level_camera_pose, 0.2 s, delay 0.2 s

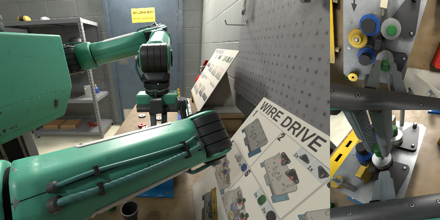R -6 280 404, -34 63 70, 90 0 44, 0. L -24 237 440, 0 100 0, 100 0 -7, 17. Base. Camera 379, -1 36 93, 100 4 0
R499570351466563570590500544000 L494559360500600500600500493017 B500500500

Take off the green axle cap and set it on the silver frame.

R499570351466565569590500544000 L493557362500600500599500488001
